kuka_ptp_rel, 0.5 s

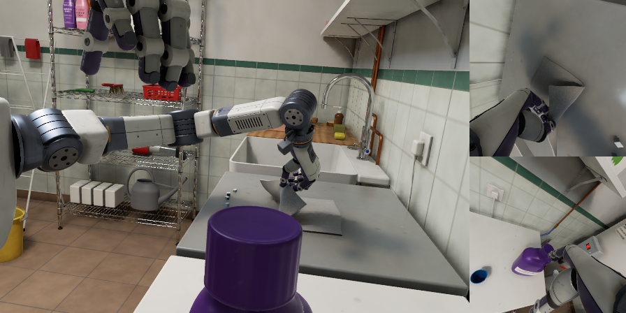R joints 125 0 -73 63 -99 104 -119, 538 72 1220, 0 0 -100, 100 0 0, 96, tips 15 -12 123, 21 106 124, 4 106 125, -13 107 122, -28 104 102. L joints -31 88 47 84 61 -106 0, 338 692 933, -65 18 -73, -72 -45 53, 1, tips 17 -39 123, 20 -55 125, 4 -55 124, -12 -50 122, -27 -52 110. Torso joints 555. Base. Camera 803 -118 1228, -60 76 -24, 77 63 7

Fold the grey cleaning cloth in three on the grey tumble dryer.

L: GRIP(0.0)
